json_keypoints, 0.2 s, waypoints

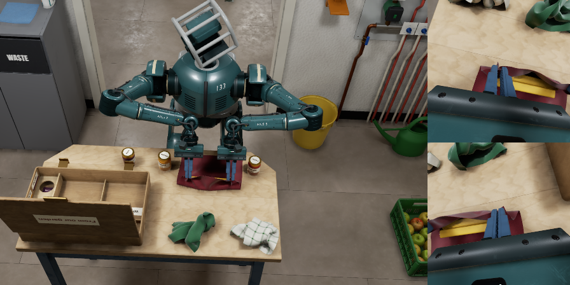R 445 -55 64, 62 0 -79, 0 -100 0, 2. L 448 111 63, 61 0 -79, 0 -100 0, 7. Base. Camera 1601 23 1586, -66 1 -75, -2 100 3
{"right": {"points": [370.9, -55.2, 158.5, 444.8, -44.0, 64.0, 444.9, -65.6, 64.0]}, "left": {"points": [374.8, 110.6, 158.0, 448.2, 97.1, 63.0, 448.2, 124.6, 63.1]}, "base": [0.0, 0.0, 0.000]}

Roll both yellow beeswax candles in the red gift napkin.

{"right": {"points": [355.1, -54.8, 141.8, 435.1, -44.5, 52.4, 435.1, -64.5, 52.4]}, "left": {"points": [359.3, 110.2, 141.3, 439.1, 97.5, 51.5, 439.1, 123.8, 51.7]}, "base": [-0.2, 0.1, 0.000]}
